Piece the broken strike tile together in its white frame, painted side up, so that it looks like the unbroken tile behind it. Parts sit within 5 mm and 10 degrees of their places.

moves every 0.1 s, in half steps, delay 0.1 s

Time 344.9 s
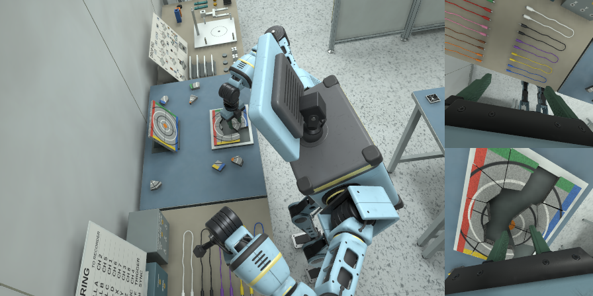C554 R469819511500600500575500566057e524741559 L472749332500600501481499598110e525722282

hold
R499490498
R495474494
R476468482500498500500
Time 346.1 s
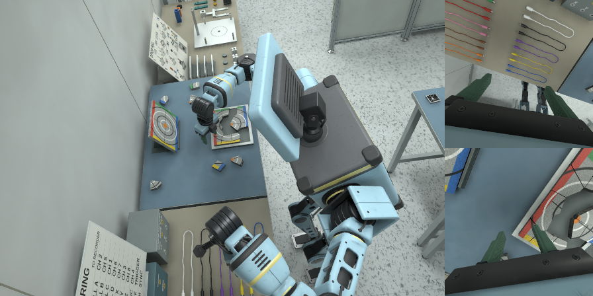C554 R434811485493600505561500580057e483766539 L472749332500600501481499598110e525722282

R400502423505476510500
R399502425503476509500e430506414
R399500425503478509500
R399500425503478509500
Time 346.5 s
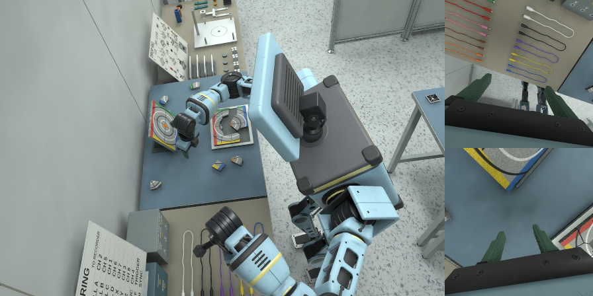C554 R412811468487599506546500589057e467768519 L472749332500600501481499598110e525722282

R399502425503478509500
R398502425503480509500
R401504426501484509500
R414506434501486509500
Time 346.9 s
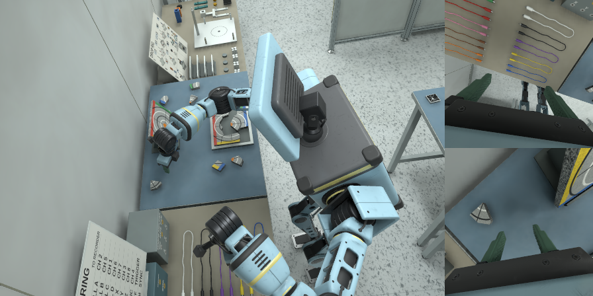C554 R389811451481598507531500595057e457766494 L472749332500600501481499598110e525722282

R425508444502488507500
R441508459500492506500
R456508472
R472508487499498504500
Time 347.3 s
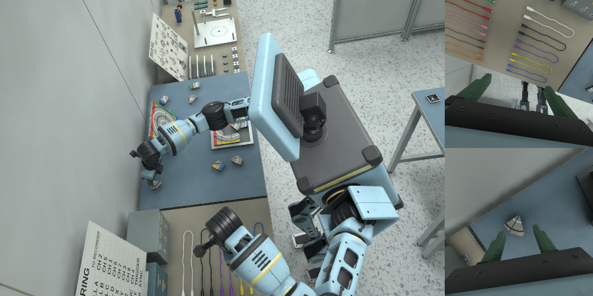C554 R375812439477597506524500597057e454762473 L472749331500600501481499598110e525722282

R489504496
hold
hold
hold
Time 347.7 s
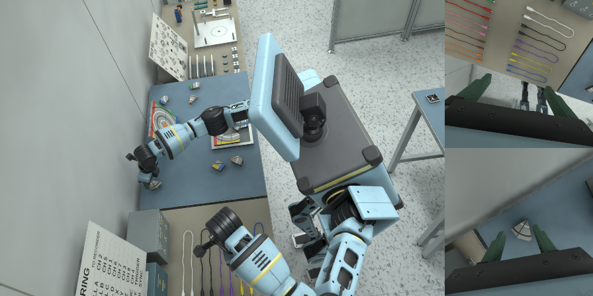C554 R373813438476597505524501597057e454761471 L472749332500600501481499598110e525722282

hold
R500514500
R500528500
R500534500
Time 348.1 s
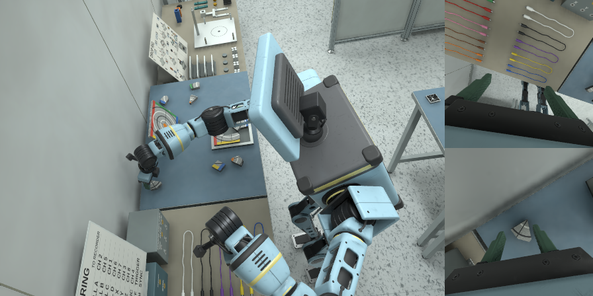C554 R372815438475597505524501597057e454763471 L472749332500600501481499598110e525722282

R500532500
R500526500
R500518500
hold
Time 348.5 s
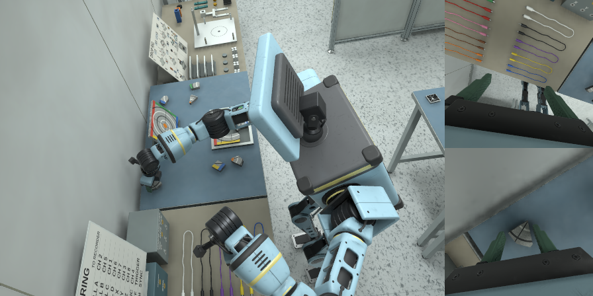C554 R372821438476597505524501597057e455765470 L472749332500600501481499598110e525722282

R500502500
hold
hold
R500500500502500499460
R500500500502500499460
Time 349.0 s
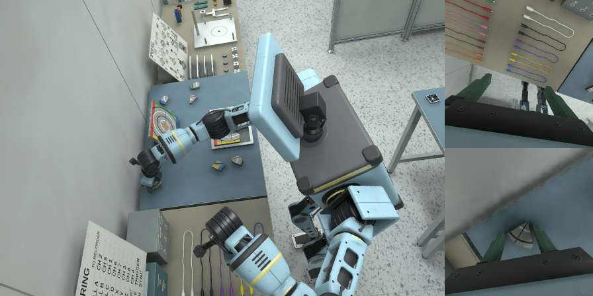C554 R372822438476597505524501597057e455765469 L472749332500600501481499598110e525722282

R498498499500500500460
R499500502500500500460
R500500500500500500490
R500500500500500500490
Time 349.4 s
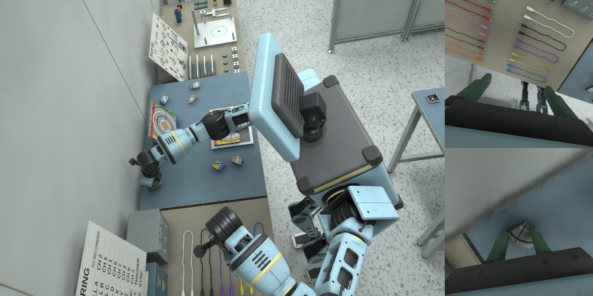C554 R372822438476597506524500597044e455765468 L472749332500600501481499598110e525722282

R500492500500500500490
R500476500
R506462506500494500500e497486539
R521456521500486500500e496490576
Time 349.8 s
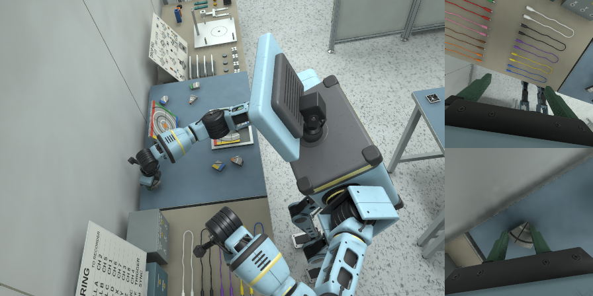C554 R373817438476597506522500598044e454763472 L472749331500600501481499598110e525722282

R537460536498476499500
R550472549498466499500
R558486556501460498500
R566492564501450498500
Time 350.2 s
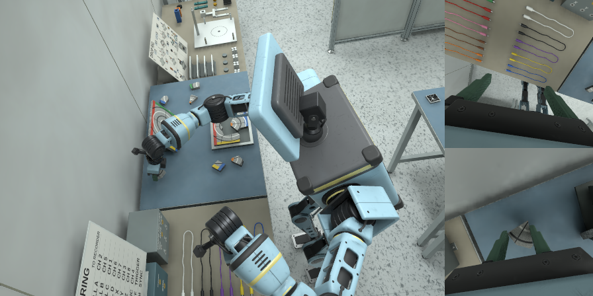C554 R383811448474597500498500600044e457765496 L472749332500600501481499598110e525722282

R576496572501436498500
R585500578501426498500
R588502581499420498500
R589500579499416498500e574486608
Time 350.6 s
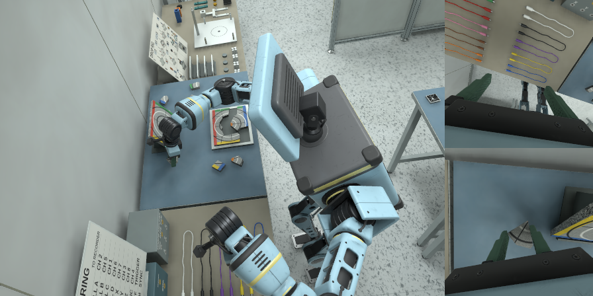C554 R398810463477597489455499589044e465767517 L472749332500600501481499598110e525722282

R591500580500410500500
R591500580500408500500
R590502582501410498500
R590500582501410498500
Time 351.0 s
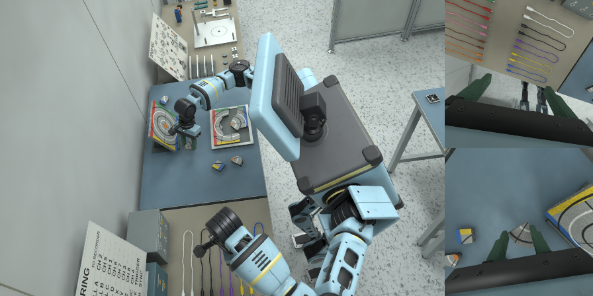C554 R421811482490597477406498534044e486762542 L472749332500600501481499598110e525722282

R590500582501412498500
R591500584500414500500
R593500587500418500500
R591502586501426498500
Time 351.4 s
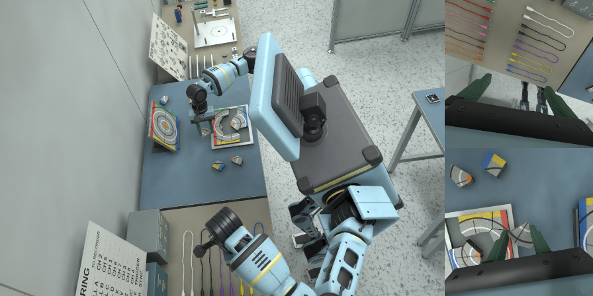C554 R440811501505597477405498470044e503755553 L472749332500600501481499598110e525722282

R589504586501432498500
R579506577501444498500
R566508564501456498500
R550510549500470500500
